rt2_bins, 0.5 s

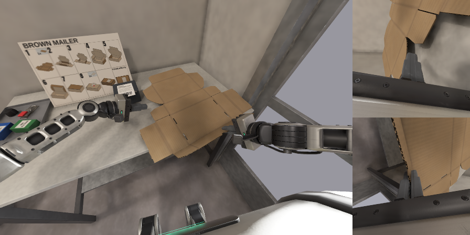R 357 -279 882, 67 20 -72, 67 26 70, 3. L 543 45 906, 35 -86 -37, -14 35 -93, 0. Base. Head -12 48. Camera 117 -16 1277, 66 -14 -74, -21 -98 0

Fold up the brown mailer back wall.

0 128 128 125 126 129 128 255 128 128 128 128 128 128 255 128 128 128 128 128
